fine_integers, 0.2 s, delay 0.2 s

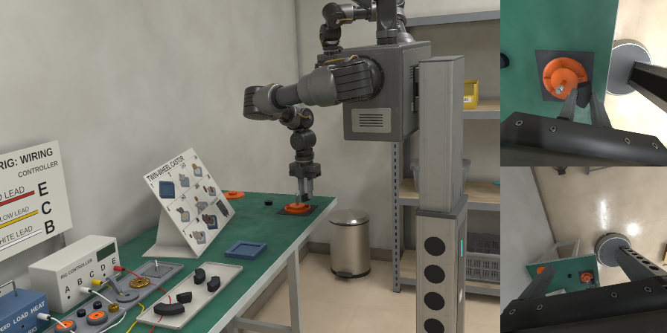R 424 -448 444, 0 0 -100, -99 -16 0, 110. L 379 -53 68, 0 0 -100, -100 9 0, 24. Base. Camera -437 1592 631, 52 -82 -23, -85 -52 -8
42405,-44784,44374,-23944,20318,33,11000,37931,-5280,6761,21232,-23151,-8,2408,0,0,0

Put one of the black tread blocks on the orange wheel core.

42391,-44779,44383,-23946,20319,27,11000,37731,-5191,5005,20891,-23460,-5,42,12,1,1
